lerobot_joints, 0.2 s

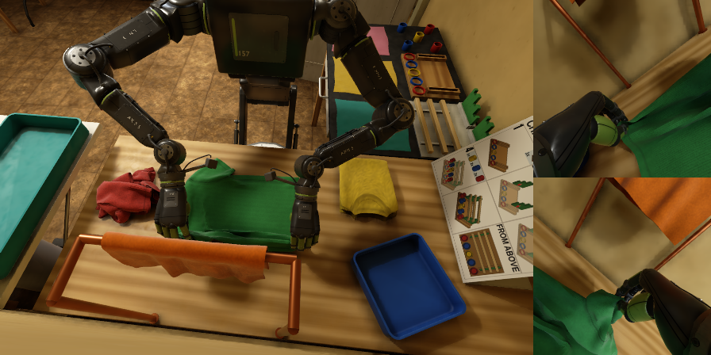R joints 89 39 -112 96 21 -44 89, 623 -144 121, 35 6 -94, 92 16 35, 0, tips 14 47 121, 25 54 125, 3 58 125, -13 50 122, -28 52 109. L joints 56 38 -76 97 12 -61 73, 594 152 61, 29 0 -96, -96 0 -29, 0, tips 15 -44 122, 19 -58 125, 4 -54 123, -13 -52 122, -27 -54 109. Torso joints 434. Base. Camera 837 92 812, -51 -5 -86, -10 100 0
{"right_j1.pos": 89.2, "right_j2.pos": 39.2, "right_j3.pos": -111.9, "right_j4.pos": 96.3, "right_j5.pos": 20.8, "right_j6.pos": -43.5, "right_j7.pos": 88.9, "right_grip.pos": 0, "right_thumb_x.pos": 14.2, "right_thumb_y.pos": 47.1, "right_thumb_z.pos": 121.3, "right_index_x.pos": 25.0, "right_index_y.pos": 54.2, "right_index_z.pos": 125.1, "right_middle_x.pos": 3.3, "right_middle_y.pos": 57.6, "right_middle_z.pos": 125.2, "right_ring_x.pos": -12.6, "right_ring_y.pos": 50.2, "right_ring_z.pos": 121.8, "right_little_x.pos": -27.8, "right_little_y.pos": 52.2, "right_little_z.pos": 109.2, "left_j1.pos": 55.9, "left_j2.pos": 38.4, "left_j3.pos": -75.7, "left_j4.pos": 97.2, "left_j5.pos": 12.3, "left_j6.pos": -60.5, "left_j7.pos": 72.6, "left_grip.pos": 0, "left_thumb_x.pos": 15.1, "left_thumb_y.pos": -44.2, "left_thumb_z.pos": 121.7, "left_index_x.pos": 18.8, "left_index_y.pos": -58.3, "left_index_z.pos": 125.5, "left_middle_x.pos": 3.7, "left_middle_y.pos": -54.1, "left_middle_z.pos": 123.2, "left_ring_x.pos": -12.7, "left_ring_y.pos": -51.9, "left_ring_z.pos": 121.6, "left_little_x.pos": -27.2, "left_little_y.pos": -53.8, "left_little_z.pos": 109.3, "t1.pos": 433.8, "forward.pos": 0.0, "left.pos": 0.0, "turn_left.pos": 0.0}

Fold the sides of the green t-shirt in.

{"right_j1.pos": 86.4, "right_j2.pos": 42.0, "right_j3.pos": -110.3, "right_j4.pos": 101.7, "right_j5.pos": 14.0, "right_j6.pos": -47.0, "right_j7.pos": 92.3, "right_grip.pos": 0, "right_thumb_x.pos": 18.8, "right_thumb_y.pos": 68.0, "right_thumb_z.pos": 110.7, "right_index_x.pos": 20.3, "right_index_y.pos": 39.3, "right_index_z.pos": 118.4, "right_middle_x.pos": 4.6, "right_middle_y.pos": 49.2, "right_middle_z.pos": 121.7, "right_ring_x.pos": -12.6, "right_ring_y.pos": 50.8, "right_ring_z.pos": 121.8, "right_little_x.pos": -27.7, "right_little_y.pos": 52.8, "right_little_z.pos": 109.1, "left_j1.pos": 54.6, "left_j2.pos": 39.0, "left_j3.pos": -75.5, "left_j4.pos": 98.7, "left_j5.pos": 9.5, "left_j6.pos": -60.7, "left_j7.pos": 74.1, "left_grip.pos": 0, "left_thumb_x.pos": 18.7, "left_thumb_y.pos": -66.4, "left_thumb_z.pos": 110.4, "left_index_x.pos": 19.8, "left_index_y.pos": -40.6, "left_index_z.pos": 118.4, "left_middle_x.pos": 4.1, "left_middle_y.pos": -50.1, "left_middle_z.pos": 121.2, "left_ring_x.pos": -12.7, "left_ring_y.pos": -52.3, "left_ring_z.pos": 121.6, "left_little_x.pos": -27.5, "left_little_y.pos": -54.1, "left_little_z.pos": 109.3, "t1.pos": 433.8, "forward.pos": -0.1, "left.pos": 0.0, "turn_left.pos": 0.0}
